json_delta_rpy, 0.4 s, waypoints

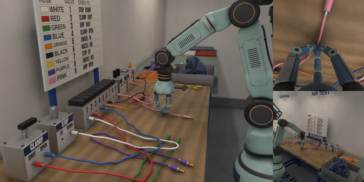R 368 -52 24, 0 0 -100, 38 92 0, 1, tips 0 -16 147, 4 1 148, -5 -1 148. Base. Camera 181 1003 461, 28 -91 -30, -96 -29 -1

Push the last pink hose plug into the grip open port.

{"arm": {"position": {"x": 0.1, "y": 0.0, "z": 0.7}, "grip": 0.15, "thumb": {"thumb_x": 0.0, "thumb_y": -17.7, "thumb_z": -0.5}, "index": {"index_x": 6.2, "index_y": 5.3, "index_z": -0.6}, "middle": {"middle_x": -3.4, "middle_y": 5.9, "middle_z": -1.5}}, "base": {"forward": 0.0, "left": 0.3, "turn_left": 0.0}}
